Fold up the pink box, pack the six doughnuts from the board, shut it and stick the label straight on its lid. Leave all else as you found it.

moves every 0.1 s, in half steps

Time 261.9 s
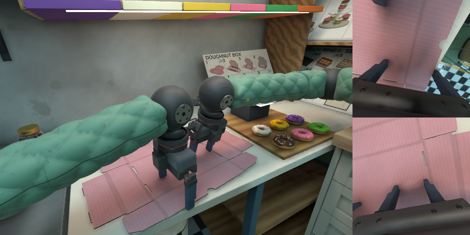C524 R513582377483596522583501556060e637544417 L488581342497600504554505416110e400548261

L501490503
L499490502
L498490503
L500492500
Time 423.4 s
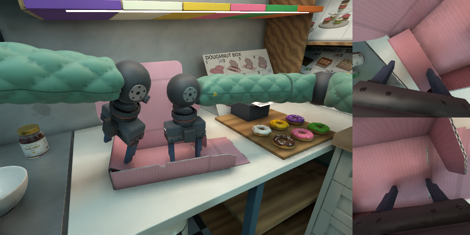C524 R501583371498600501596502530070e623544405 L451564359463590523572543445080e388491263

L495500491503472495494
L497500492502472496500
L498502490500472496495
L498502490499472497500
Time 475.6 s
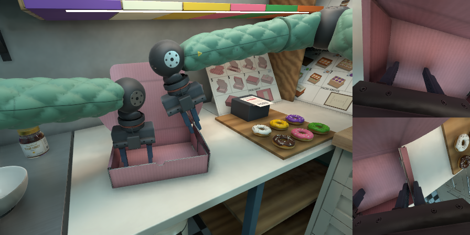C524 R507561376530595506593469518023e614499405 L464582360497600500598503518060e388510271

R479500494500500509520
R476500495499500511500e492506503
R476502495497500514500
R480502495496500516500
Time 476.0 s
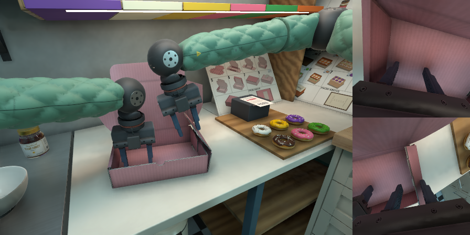C524 R503561375523597505596477518044e613499405 L464582360497600500598503518060e388510271

R485504495497500519500
R485506495496500521500
R485508495496500521500
R487512496496500518500
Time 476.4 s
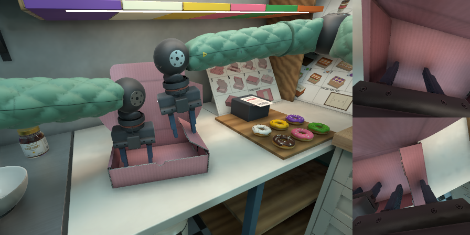C524 R501562375511599503598489518043e617503405 L464581360497600500598503518060e388510271

R488514496496500518500
R490516497496500516500
R495516497498500513500
R496514498
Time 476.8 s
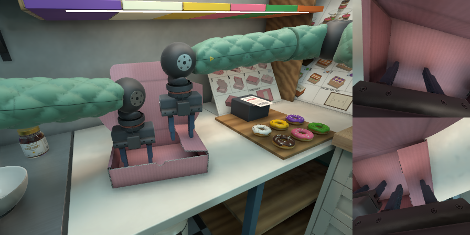C524 R499565374499600501598501519043e622507406 L464582360497600500598503518060e388510271

R498512499499500502489
R504508500
R511506501500500500479
R511502501 L502524496498500499500
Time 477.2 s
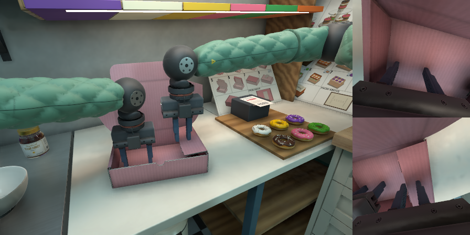C524 R500566375498600501598502518022e623508406 L464581360497600500598503518060e388510271

R511500501
R509496500502500496500
R507492499503500490512e480486499
R509492500502500487500
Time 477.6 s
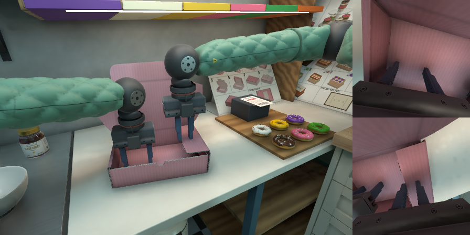C524 R501566375500600501598500519022e623507406 L464581360497600499598503518060e388510271

R513492500502500487524
R518492500
R520496501501500498512
R519500503 L502522496
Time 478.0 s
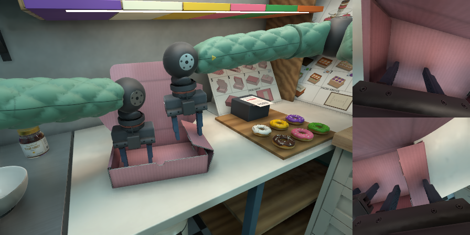C524 R504564375506600502598493518057e624505405 L464581360497600499598503518060e388510271

R515506501
R509512500500500504500
R505518498499500506500
R503514499497500505500
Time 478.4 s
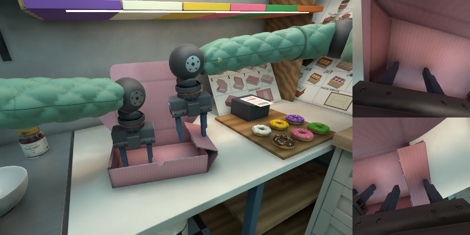C524 R506566376505600503598495519059e627506405 L464581360497600499598503518060e388510271

hold
hold
hold
R495498497500500509496
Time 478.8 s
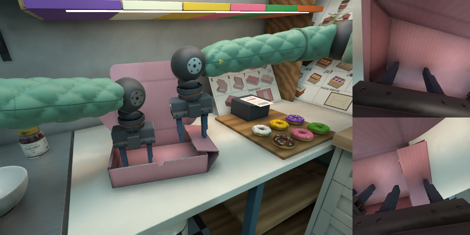C524 R507567376503600501598496519059e628507405 L464581360497600499598503518060e388510271

R493494496498500517489
R490492497496500521500
R488492496496500521490
R487494496496500518500
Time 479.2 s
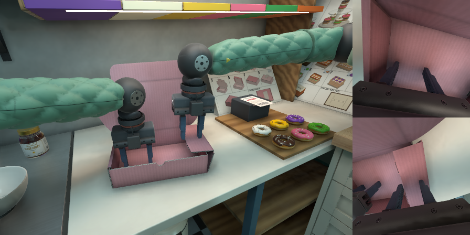C524 R506565376493600500598507519039e633510404 L464581360497600499598503518060e388510271

R488494496497500514488
R490498497
R492502498499500502488
R494504499501500494500 L500524496
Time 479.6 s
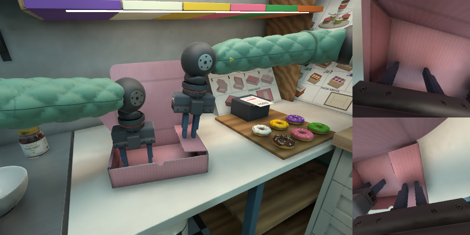C524 R504564375485599499597515518017e635511404 L464581360497600499598503518060e388510271

R496502498504500488492
R498502499503500486500e464486505
R502502501504500484500
R503502499505500480500
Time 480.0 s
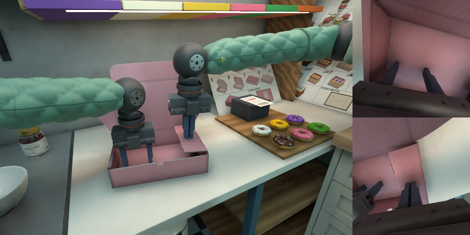C524 R504565376496600500598504519004e629508405 L464581360497600499598503518060e388510271

R499502497504500478500
R496498498504500478500
R498496499504500482507
R504496497504500488500
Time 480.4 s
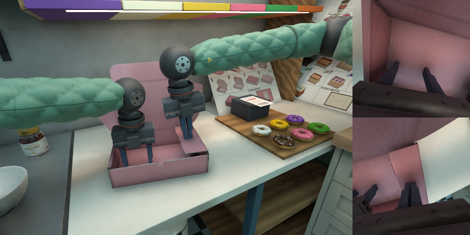C524 R503566376511599503598488518009e620504405 L464581360497600499598503518060e388510271

R505496498500500496509
R508498497
R509498500500500500508
R511498501
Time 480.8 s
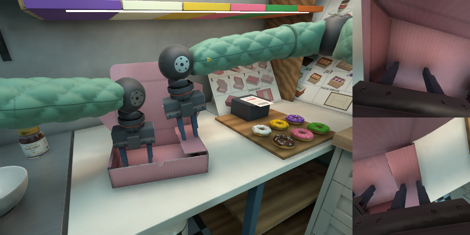C524 R504565376513599504597487518026e620504405 L464581360497600499598503518060e388510271

R511496501500500500508
R509496500
R509498500500500500508
R509498500
